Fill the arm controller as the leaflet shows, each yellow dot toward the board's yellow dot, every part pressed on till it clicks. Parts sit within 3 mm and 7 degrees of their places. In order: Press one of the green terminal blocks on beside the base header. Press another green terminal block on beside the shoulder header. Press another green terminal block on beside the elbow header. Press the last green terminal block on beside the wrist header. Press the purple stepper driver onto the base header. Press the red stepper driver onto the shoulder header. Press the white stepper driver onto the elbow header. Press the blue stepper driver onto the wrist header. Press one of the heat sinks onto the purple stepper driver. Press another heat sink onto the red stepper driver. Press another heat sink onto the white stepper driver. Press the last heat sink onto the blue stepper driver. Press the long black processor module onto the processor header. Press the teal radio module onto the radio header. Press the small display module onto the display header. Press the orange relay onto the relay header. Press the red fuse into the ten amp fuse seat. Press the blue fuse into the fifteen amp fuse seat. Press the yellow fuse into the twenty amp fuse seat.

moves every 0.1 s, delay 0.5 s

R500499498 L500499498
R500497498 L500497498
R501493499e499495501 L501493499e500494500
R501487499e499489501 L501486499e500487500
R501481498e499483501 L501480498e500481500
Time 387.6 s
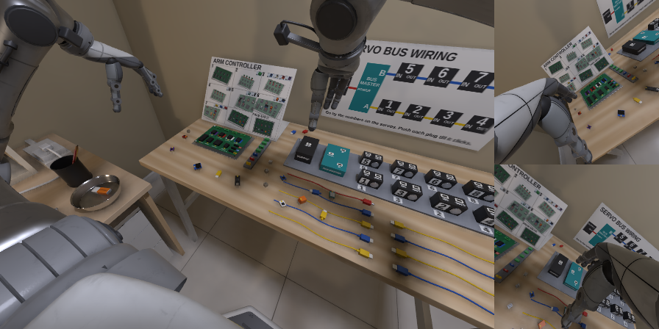C544 R542553347500600500552500586103t509490633i525612635m507613635r489613631e602513280 L425555370500600500448500414104t509510633i525388635m507387635r489387631e365564305 E531543

R500477498e498480501 L500476498e500478501
R500473498e498477501 L500473498e501475502
R500474498e498477501 L500473498e501476501
R500476498e499478501 L501475498e500477501
R500477498e499479501 L501477499e500478500
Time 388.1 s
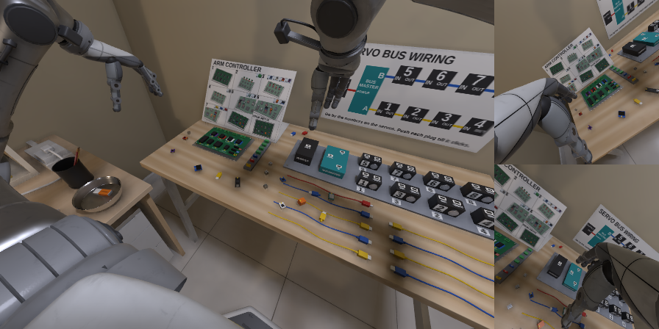C544 R542552347500600500552501585103t509490633i525612635m507613635r489613631e602514279 L425554370500600500448500414104t509510633i525388635m507387635r489387631e365565305 E531543

R501477499e499479501 L500478499e500478500
R501478499e499479501 L500478498e500479499
R500478498e499479501 L500478498e500479500
R500477498e499479501 L501477498e500478500
R500477498e499479501 L500477498e500477500
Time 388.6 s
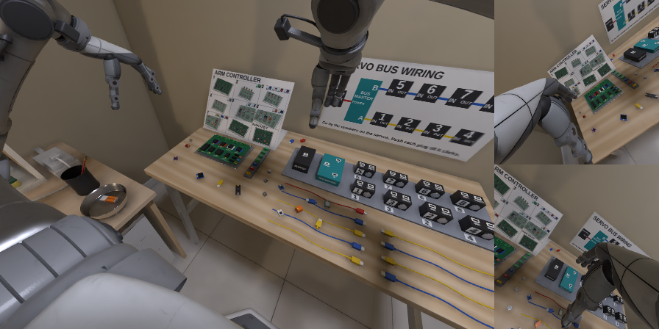C544 R542551347500600500552501585103t509490633i525612635m507613635r489613631e602513279 L426553370500600500448500414104t509510633i525388635m507387635r489387631e366564306 E531543

R501477498e499479501 L500477498e500478500
R501478498e499480501 L500477499e500478500
R500479498e499480502 L501478499e500479501
R500478499e499479502 L501477498e500478500
R500476499e499478501 L501476498e500477500
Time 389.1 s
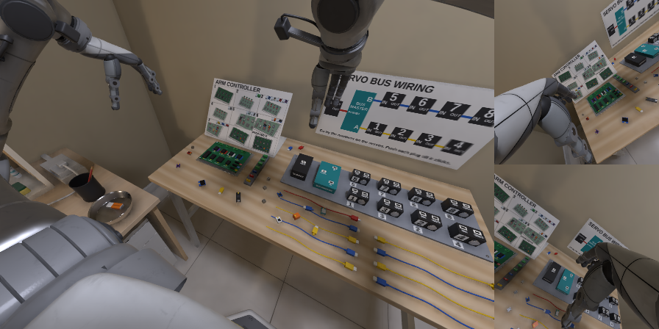C544 R542551347500600500552501585103t509490633i525612635m507613635r489613631e602513279 L425553370500600500448500414104t509510633i525388635m507387635r489387631e366564306 E531543

R501477498e499479501 L500477498e500478500
R501480498e499481501 L500480498e500480500
R500485498e500484502 L500484498e500484499
R500491498e499490502 L501490498e501489498
hold
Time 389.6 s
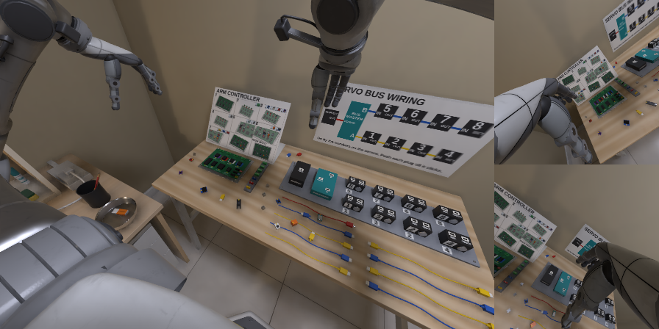C544 R542551347500600500552501585103t509490633i525612635m507613635r489613631e602513279 L425553370500600500448500414104t509510633i525388635m507387635r489387631e366564306 E531543

hold
hold
hold
L500498498
R506499495
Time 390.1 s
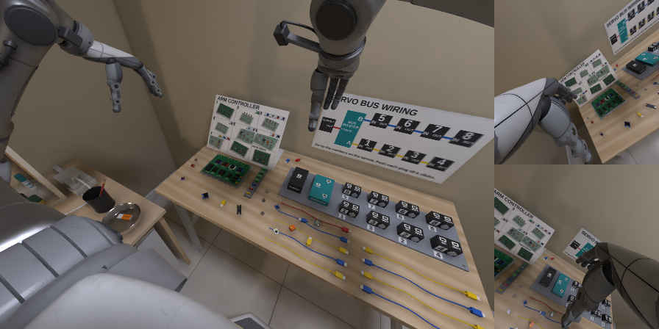C544 R542553347500600500552500586103t509490633i525612635m507613635r489613631e602513279 L426555370500600500448500414104t509510633i525388635m507387635r489387631e365564305 E531543

R517501490501500501500
R530504483501499502500
R541506478501498502500
R548507475501498503500
R552507473501498503500
R553506473501498504500
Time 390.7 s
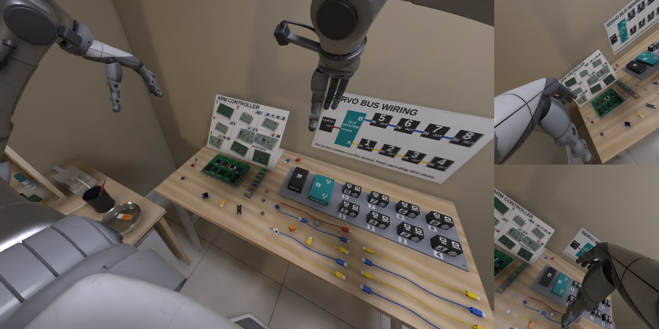C544 R543553346500600500552500585103t509490633i525612635m507613635r489613631e603513279 L425555370500600500448500414104t509510633i525388635m507387635r489387631e366564305 E531543

R551506473501498504500
R551507473501497504500
R552508473502497505500
R553509473502497505500
R552508473502497505500
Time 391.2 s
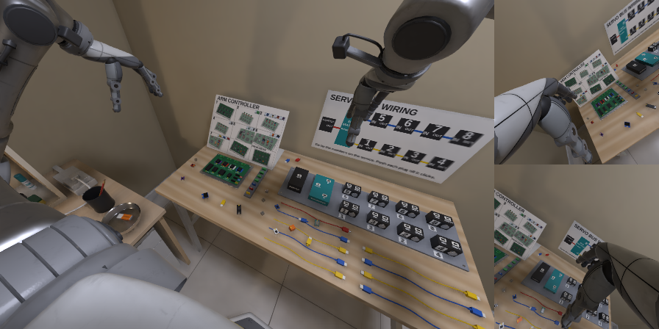C544 R563557336496600502550500587103t509490633i525612635m507613635r489613631e623518264 L425555370500600500448500414104t509510633i525388635m507387635r489387631e365564305 E531543

R552508472502498505500
R552508471502498505500
R552509470502497504500
R552509471502497504500
R552509472502498504500
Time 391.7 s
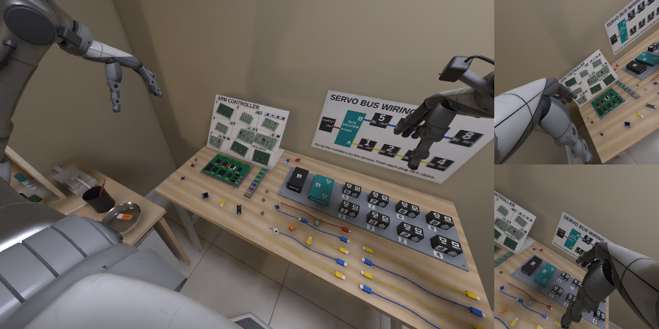C544 R588561323488599505545501589103t509490633i525612635m507613635r489613631e642528235 L425555370500600500448500414104t509510633i525388635m507387635r489387631e365564305 E531543

R552508473502498504500
R551508473502498504500
R549508473502498504500
R545508475
R538506479501499502500
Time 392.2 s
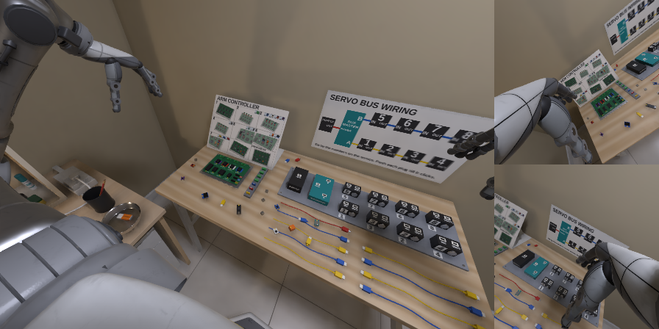C544 R614565309480598508540501592103t509490633i525612635m506613635r489613631e649535204 L425555371500600500448500414104t509510633i525388635m507387635r489387631e365564305 E531543

R527504486
R513502493
hold
hold
hold
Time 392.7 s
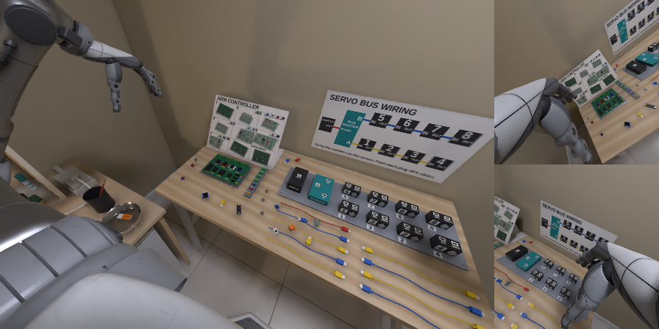C544 R639570296473596511537500593103t509490633i525612635m506613635r489613631e646537182 L425554371500600500448500414104t509510633i525388635m507387635r489387631e365564306 E531543

hold
hold
R499498498
R499498498
hold
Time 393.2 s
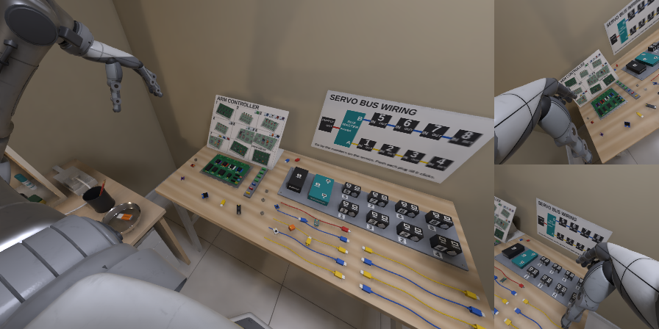C544 R647571293472595511536500593103t509490633i525612635m506613635r489613631e645537179 L425555371500600500448500414104t509510633i525388635m507387635r489387631e365564306 E531543

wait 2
B502507501
B506520504
B510535506
B513546509
B515554510
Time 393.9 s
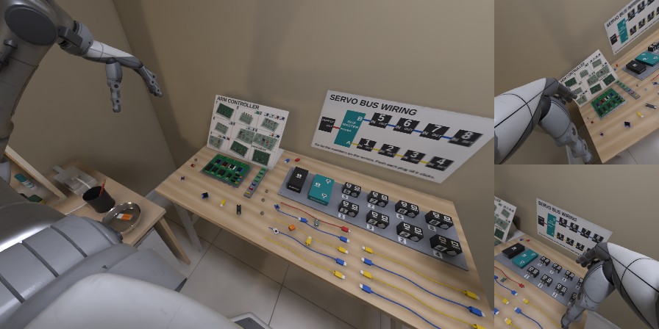C544 R646571293472595511536500593103t509490633i525612635m506613635r489613631e645537179 L425555371500600500448500414104t509510633i525388635m507387635r489387631e365564306 E531543

B516559511
R500499497 B516557510
B514550509
B511538507
B507525505
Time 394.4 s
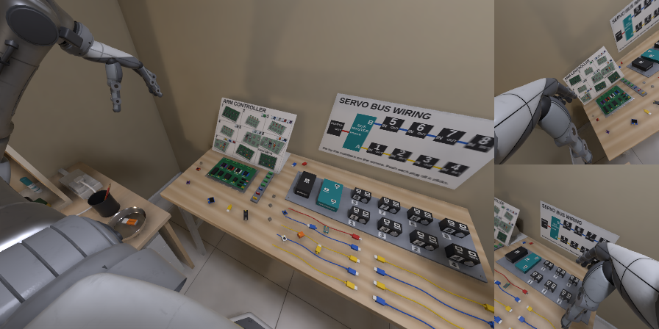C544 R646571294472595511536500593103t509490633i525612635m506613635r489613631e644537181 L424554371499600500448500414104t509510633i525388635m507387635r489387631e364564307 E531543

hold
hold
hold
hold
hold
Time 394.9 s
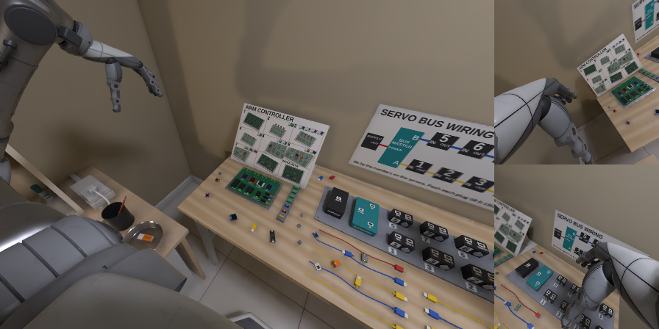C544 R647570292473596510536500593103t509490633i525612635m506613635r489613631e646537177 L425555370500600500448500414104t509510633i525388635m507387635r489387631e366564304 E531543

hold
hold
hold
hold
hold
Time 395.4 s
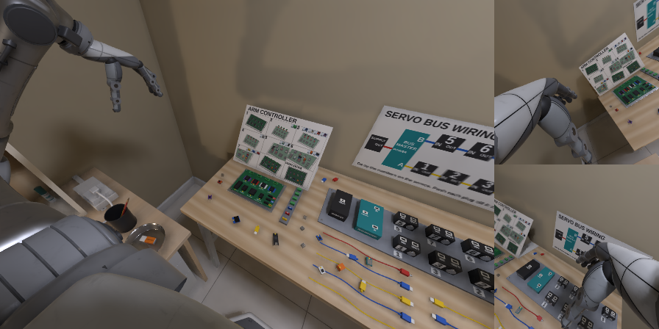C544 R646571293472595511536500593103t509490633i525612635m506613635r489613631e644537179 L425554371500600500448500414104t509510633i525388635m507387635r489387631e364564306 E531543

hold
E488508
E465523
E441539
E432545
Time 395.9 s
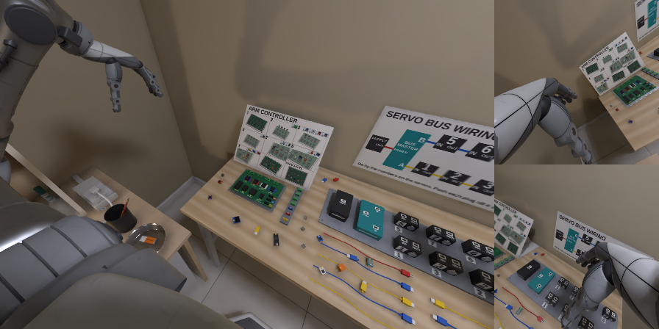C544 R646571293472595511536500593103t509490633i525612635m506613635r489613631e645537179 L425554371500600500448500414104t509510633i525388635m507387635r489387631e365564306 E531543

E447536
hold
hold
hold
hold
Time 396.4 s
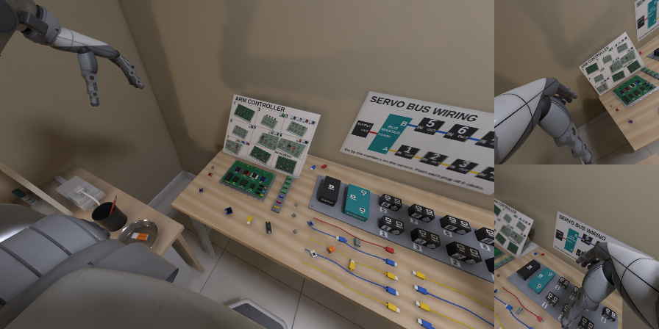C548 R639569308471595508526500596103t509490633i525612635m506613635r489613631e649535195 L411553363500600500457500409104t509510633i525388635m507387635r489387631e358563292 E525547

hold
hold
hold
Li499500500m500504500
Li497500500m499525496r499517501
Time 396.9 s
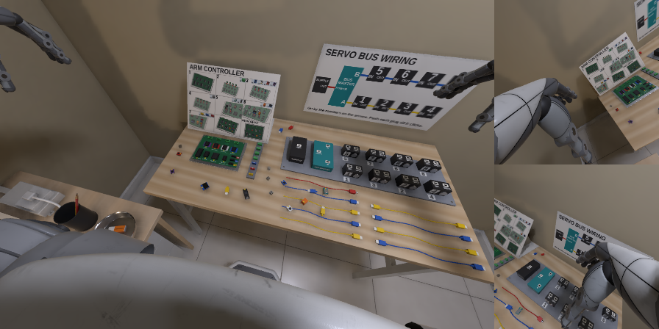C555 R622566334470595502508500600103t509490633i525612635m506613635r489613631e653533225 L387550346500600500475500403104t509510633i525388635m507387635r489387631e348560266 E514554

Li494500500m499554477r499546491
Li493500500m500555458r500565460
Lm501533455r501547443
Lm501512474r502519454
Lm501503491
Lm500501494r500500494
Lr500500498
L501500499500501500500
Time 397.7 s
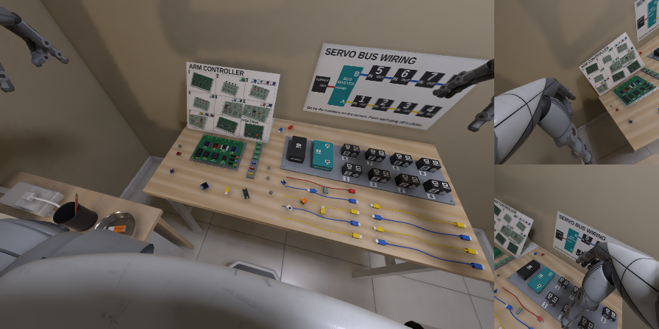C555 R622566334470595502508500600103t509490633i525612635m506613635r489613631e653533225 L387550346500600500475500403080t509510633i519388634m505441612r488438618e348560266 E514554

L503503501499503500500
L506507505499505500500e501500505
L509512509498508500500e502502509
L513517513497512499500e503505513
L518522516497516499500e504505516
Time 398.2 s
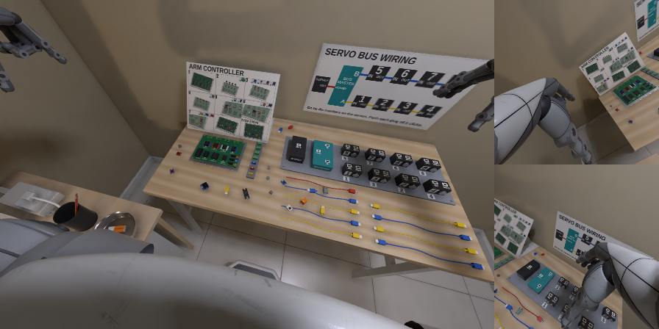C555 R622566334470595502508500600103t509490633i525612635m506613635r489613631e653533225 L387550346500600500475500403073t509510633i517389635m507453581r489456571e348560266 E514554

L522526518497518499500e505506518
L526530519498520499500e506506520
L529533520498522498500e507506522
L532536521498524497500e508507524
L534537521499525497500e510505527
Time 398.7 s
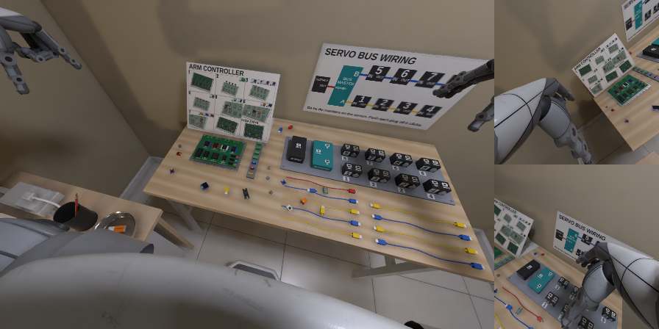C555 R622566334470595502508500600103t509490633i525612635m506613635r489613631e653533225 L391555350500600497464497407073t509510633i517389635m506453581r489456571e349561270 E514554

L536539520500525496500e511504528
L537540518500525496500e511503527
L537540516501524496500e512500528
L535540515502523496500e512500526
L532540513503521495500e512497525
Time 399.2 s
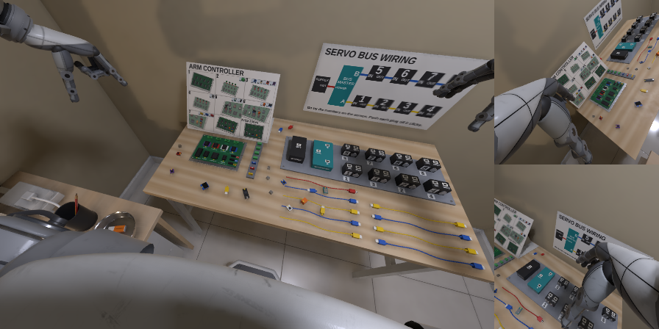C555 R622566334470596502508500600103t509490633i525612635m506613635r489613631e653533224 L405571360499600491432493427073t509510633i517389635m506453581r489456571e352563280 E514554

L529539511503519496500e513497525
L525536509504518496500e513496524
L522534508504516497500e511494520
L517532507504514498500e511493519
L513529506504512498500e511493518
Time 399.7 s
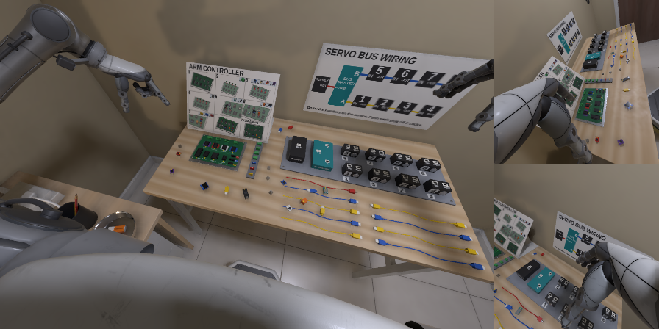C555 R622566334470596502508500600103t509490633i525612635m506613635r489613631e653532224 L423592369500599490407496462073t509510633i517389635m506453581r489456571e358563294 E514554

L510526504504510499500e508493513
L506522503504508499500e507494511
L503517503504506500500e506495509
L501513503503505500500e506496509
L501509501502504500500e505497507
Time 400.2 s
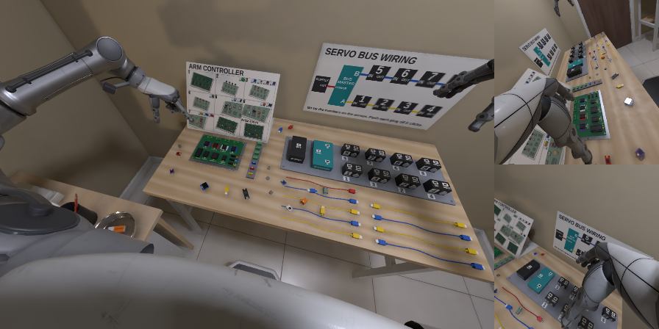C555 R622566334470596502508500600103t509490633i525612635m506613635r489613631e653532224 L436611375503600494400502492073t509510633i517389635m506453581r489456571e364560305 E514554

L500505500e503499504
hold
L500500499501500500500
L500499499
hold
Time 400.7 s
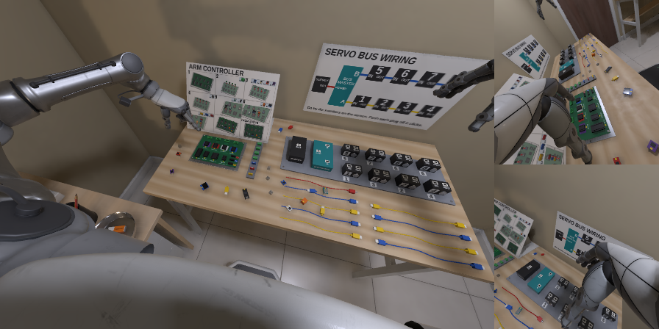C555 R622566334470595502508500600103t509490633i525612635m506613635r489613631e653532224 L439622377503600499400503507073t509510633i517389635m506453581r489456571e367556310 E514554

hold
hold
hold
L499498498
hold
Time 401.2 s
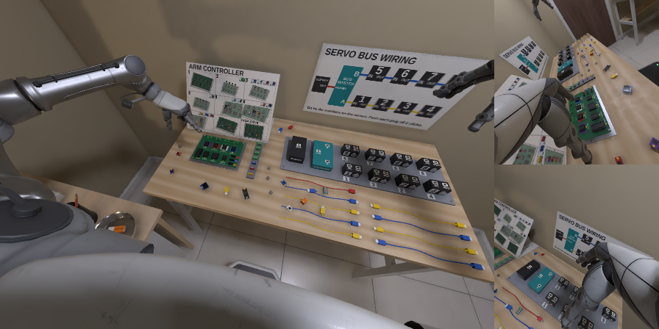C555 R622567334470595502508500600103t509490633i525612635m506613635r489613631e653532224 L439624378503600500400503509073t509510633i517389635m506453581r489456571e368556311 E514554

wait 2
L509502498t501495501i500503501
L520506497500501500500t501492501i499507501
L531510495t502489500i500509500
L539512494500502500500t502490500i500510500
L546513493500503500500t502490500i500509500
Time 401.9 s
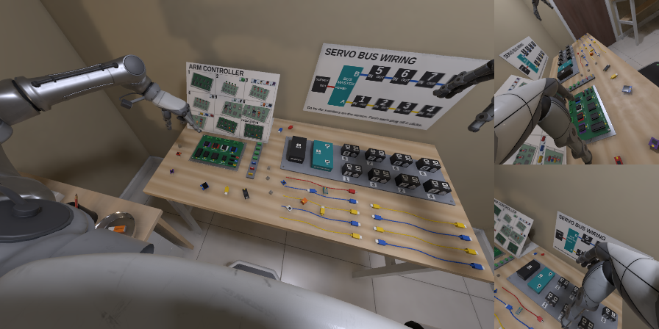C555 R622567334470595502508500600103t509490633i525612635m506613635r489613631e653532224 L439623377503600500400503508073t509510633i517389635m506453581r489456571e367556311 E514554

L550514492500503500500t502491500i500510500e523517522
L553515493500503500500t502490500i500510500
L555516493501503499500t502489500i500509499
L557517493501504499500t502490500i500509499
L556517492501504500500t502491500i500510500
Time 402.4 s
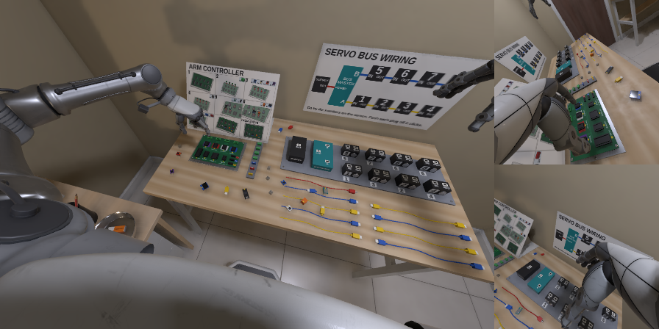C555 R622567334470595502508500600103t509490633i525612635m506613635r489613631e653532224 L452628376503600500401503511054t511497634i517402636m506453581r489456571e371560315 E514554

L555517492501503500500t501492500i500511500
L552516492501503499500t501493500i500504500e538518519
L545515494500502499500t500498500i499504500
L537512496t500498500
L528509496501501500500i500503500
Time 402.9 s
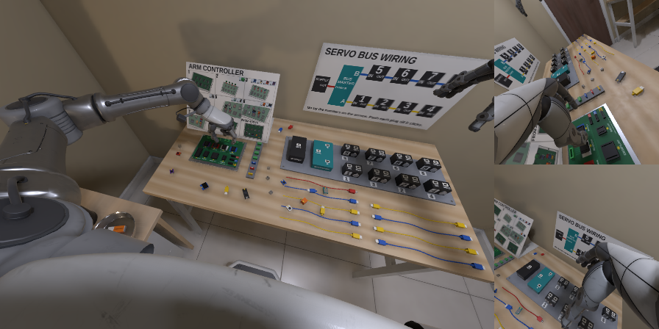C555 R622566334470595502508500600103t509490633i525612635m506613635r489613631e653532224 L480636372503600499401503517030t513481634i516417635m506453581r489456571e385570326 E514554

L519506497t501486497i502514497m500500497r500500498
L510502498t500499500i500501500m500501500r500500501
Lt500495499i500506499m500500499r500500499
L499499499t499505501i499494501m500500502r500500501
hold
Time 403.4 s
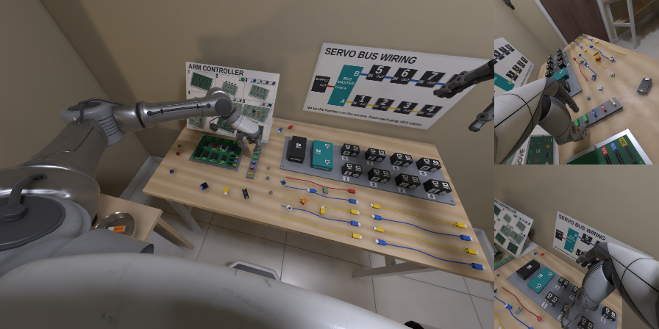C555 R621566334470595502508500600103t509490633i525612635m506613635r489613631e652532224 L504644369503600499402503521019t515474634i516425635m507453580r489456571e403579334 E514554

Lm500500501
hold
hold
L499507500500500499500
L500516500
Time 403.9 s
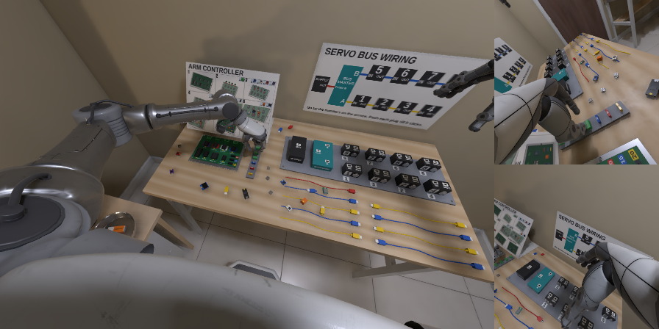C555 R621566334470595502508500600103t509490633i525612635m506613635r489613631e652532224 L508645369503600500402503521012t515469633i517430635m507453580r489456571e407581336 E514554

L500522500
L500522500500499500500
L499519500
L500514499t500499500
L499508498t501496500i500503500
L499503498
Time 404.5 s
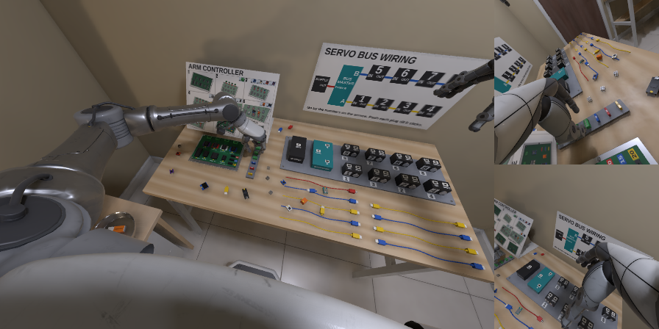C555 R621566334470595502508500600103t509490633i525612635m506613635r489613631e652532224 L508649369503600499402503521015t515472634i516427635m507453580r489456571e408583335 E514554

Li500504500
Lt500497500i500504500
Li500504500
Lt500498500i500504500
Lt501497501i500499500
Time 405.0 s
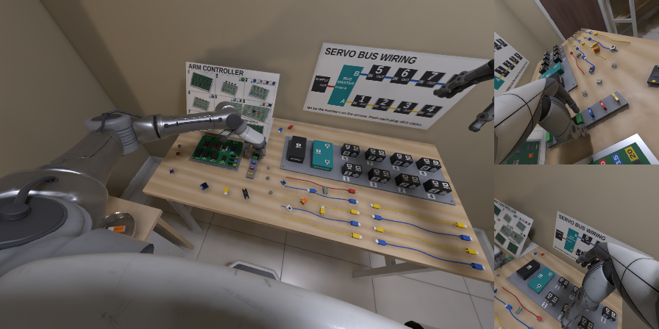C555 R621566334470595502508500600103t509490633i525612635m506613635r489613631e652532224 L508657369503600499402503521014t515470634i517428635m507453580r489456571e410588334 E514554

Lt500496499i501505498m500500499r500500499
Lt501490497i502512496m500500497r500500497
Lt501485494i502517494m500500496
L499498499t501485495i502516495r500500497
L499489499t501485495m500500497r500500497
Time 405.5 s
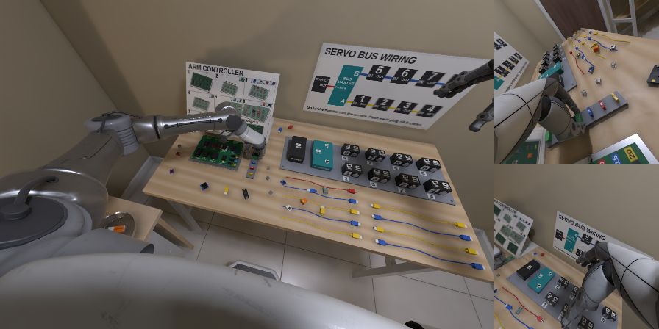C555 R621566334470595502508500600103t509490633i525612635m506613635r489613631e652532224 L508658369503600499402503521008t516466634i517432636m507453580r489456571e410588334 E514554

L498479500t501485495m500500497r500500497
L490470504t501485495m500500497r500500497
L478469510t501485495m500500497r500499497
L464477518500500499500t501485495m500500497r500499497
L454490524t501485495m500500497r500499497e481485496
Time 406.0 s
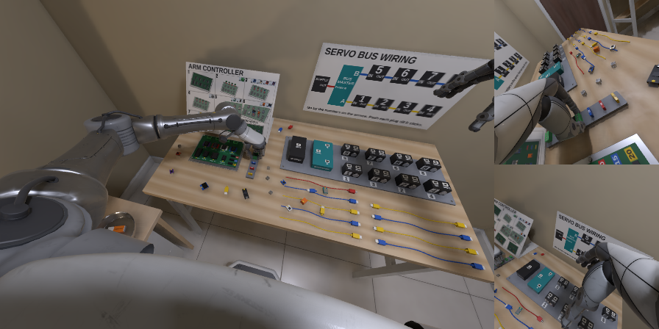C555 R621566334470595502508500600103t509490633i525612635m506613635r489613631e652532224 L508657369503600499402503521005t516465634i517434635m507453576r489456568e410588334 E514554

L449496528t501485495m500500497r500499498
L448497530t501485495m500499497r500499498
L448498529t501485495r500499499
L448499529500501501500t501485495r500499499
L448500529t501485495
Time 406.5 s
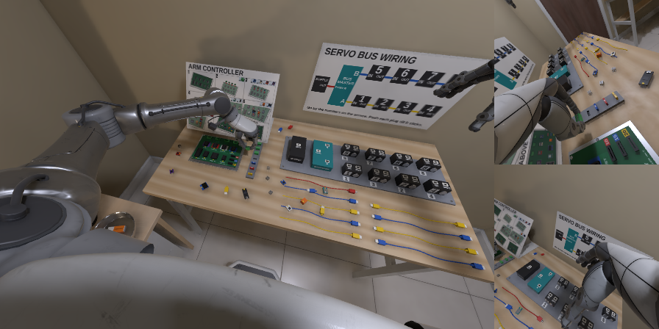C555 R621566334470595502508500600103t509490633i525612635m506613635r489613631e652532224 L498645374504600500402504521005t516465633i517434635m507453572r489455563e403581334 E514554

L449502528t501485495
L455505524t501485495e505498504
L464509519t501485495e508500504
L478512512t501485495e511504505
L490514505t501485495e510507502
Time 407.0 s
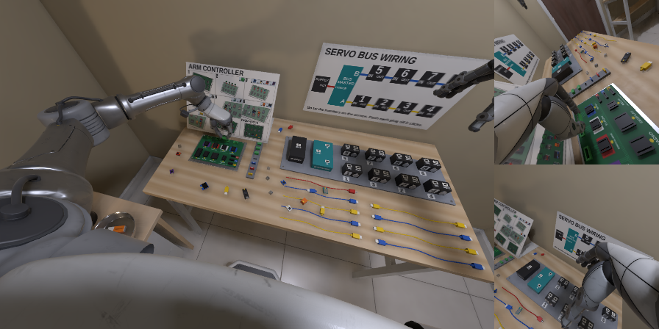C555 R621566334470595502508500600103t509490633i525612635m506613635r489613631e653532224 L472644390504600500402504521006t516465633i517434635m507452568r489454560e395577331 E514554

L497510500t501485495e507505502
Lt501485495
Lt501485495
Lt501485495
Lt501485495
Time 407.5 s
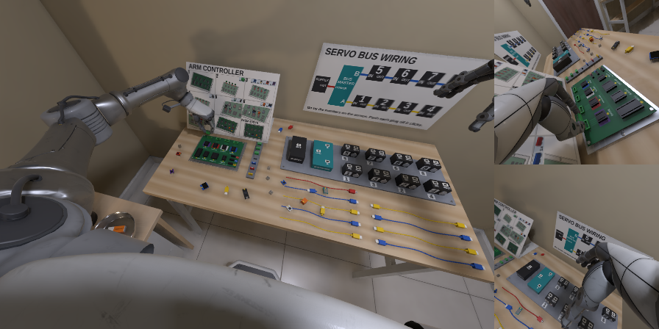C555 R621566334470595502508500600103t509490633i525612635m506613635r489613631e653532223 L455649400504600499402504521006t516465633i517434635m507452568r489454560e397577332 E514554

Lt501485495
Lt501485495
Lt501485495
Lt501485495
Lt501485495
Lt500485495
L501501499500501499500t500485495
L502503499499502499500t500485495
L502505499t500485495
L501506500t500485495
L500505499t500485495
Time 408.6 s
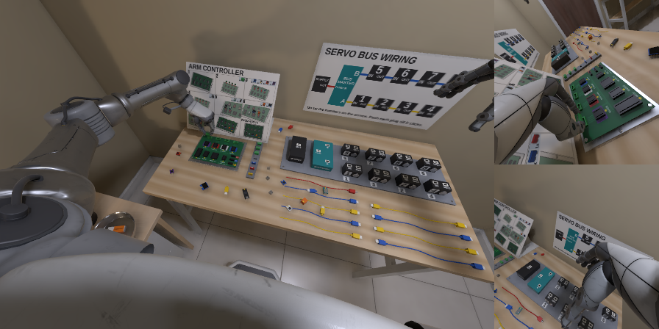C555 R621566334470595502508500600103t509490633i525612635m506613635r489613631e653532224 L454651400503600500402503521006t516465633i517434635m507452568r489454560e398578332 E514554

L499503499t500485495
L499503499t500485495
L500503499t500485495
L500503499t500485495
L500503499t500485495
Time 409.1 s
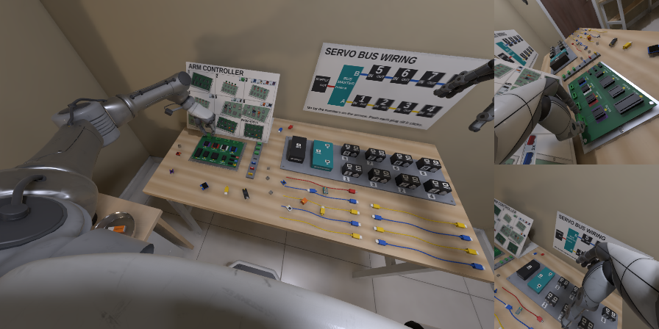C555 R621566334470595502508500600103t509490633i525612635m506613635r489613631e652532223 L455653400504600498403505523006t516465633i517434635m507452568r489454560e400579333 E514554

L500503499t500485495
L500503499t500485495
L499503499t500485495
L499503499t500485495
L499504499t500485495
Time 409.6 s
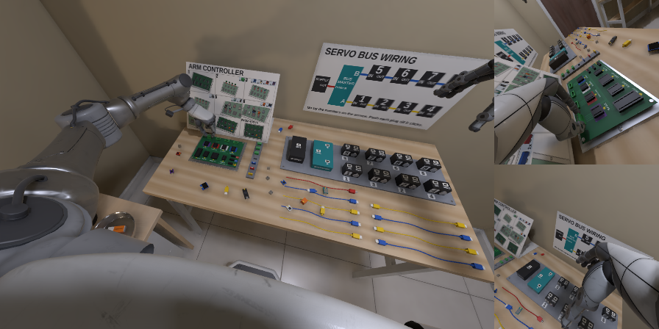C555 R621566334470595502508500600103t509490633i525612635m506613635r489613631e653532224 L455655401504600498403504523006t516465633i517434635m507452568r489454560e401580333 E514554

Lt500485496
L499505498t500486496
Lt500486496
L499504499t500485495
L499500500t500485495
Lt500485495
Lt500485495
Lt500485496
Lt500485496
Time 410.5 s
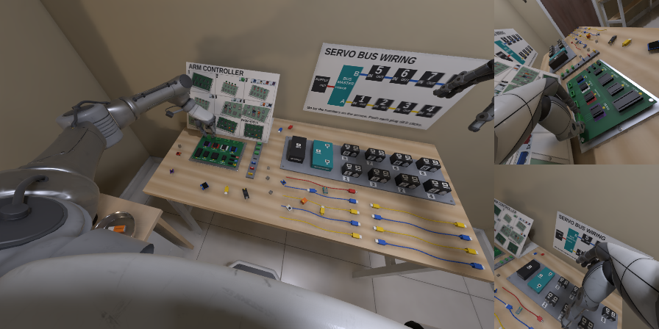C555 R622566334470595502508500600103t509490633i525612635m506613635r489613631e653532224 L455655401504600499403504523006t516465633i517434635m507452568r489454560e401581333 E514554

Lt500487496i502513496
L499500499t500495498i501506498
Lt500500499i500499500
Lt500501500
hold
L500499499t500501500i500499500
L500498499
L500492499t500503500i500497500
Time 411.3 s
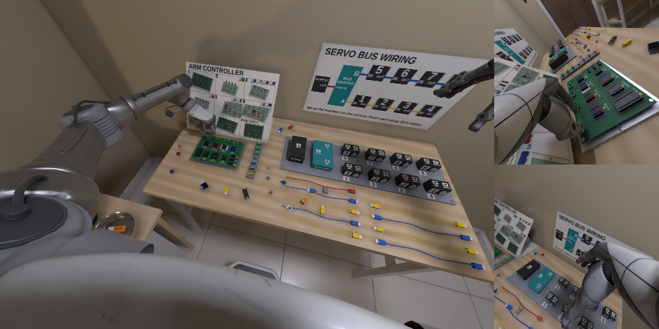C555 R621566334470595502508500600103t509490633i525612635m506613635r489613631e653532224 L455655401504600499403504523006t516465634i517434635m507452568r489454560e401580333 E514554

L500483498
L509477495m500500502r500501502
L519477491t500502500i500498500m500501506r500502505
L533483486m500500506r500503507
L542491482500499500500t500502501m500500505r500502507e504499503
L548498479m500499504r500501506e508502504
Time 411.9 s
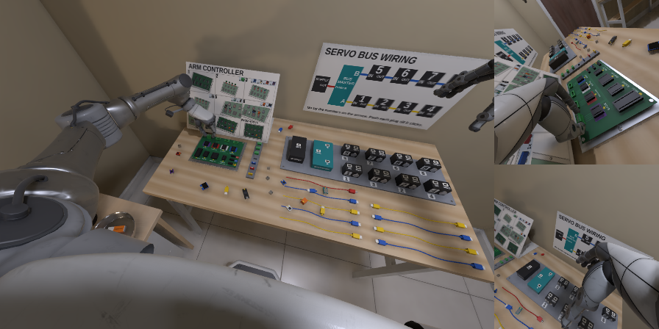C555 R621566334470595502508500600103t509490633i525612635m506613635r489613631e653532223 L455654400504600498403504523010t516468633i517431635m507452568r489454560e401580333 E514554

L550501478m500500502e511505503
L550501477m500500502e515507505
L549500478501500500500m499500502e517507506
L548500479501499500500e519507507
L549501480m500500502e522508507
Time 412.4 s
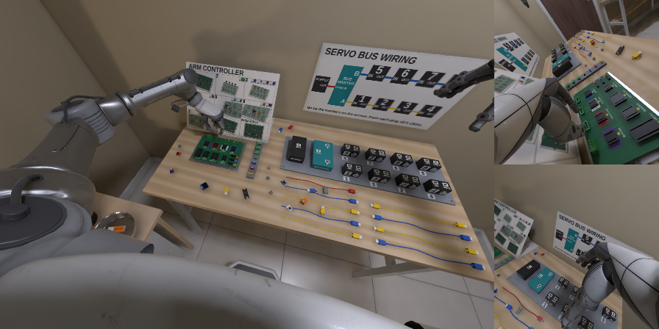C555 R622566334470595502508500600103t509490633i525612635m506613635r489613631e653532224 L467645396504600499403504523015t515471634i517427635m507452574r489457567e398577333 E514554

L543501482e522507507
L536499485i499500500e520505506
L525499489m500501501
L518498491
L509499494
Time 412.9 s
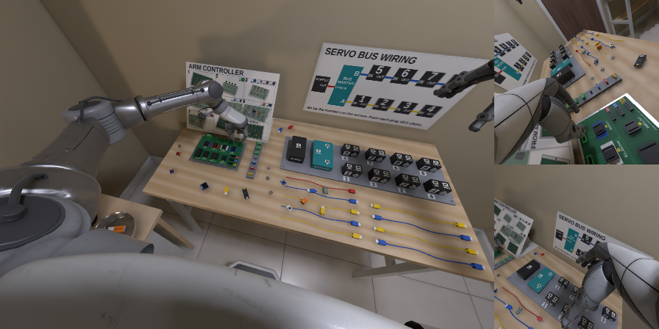C555 R621566334470595502508500600103t509490633i525612635m506613635r489613631e652532224 L493646385503600499402503522016t515472634i517427635m506452578r489457571e405579335 E514554

hold
hold
hold
hold
hold
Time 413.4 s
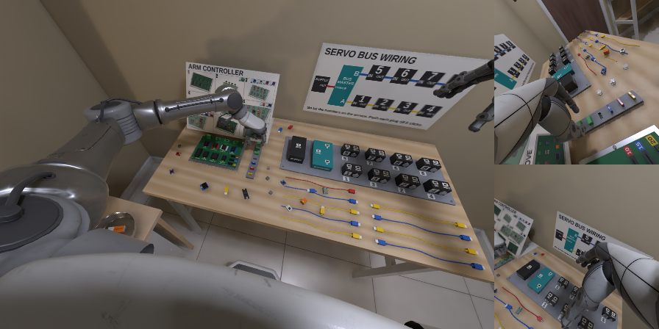C555 R621567334470595502508500600103t509490633i525612635m506613635r489613631e652532224 L510647378503600499402503521015t515472634i516427635m507453580r489457571e413582338 E514554

hold
L500506497
L500514496
L499520495501499500500
L499520496
L499517497
L499512499t500498500i500501500
L499507500t501495500i500504500
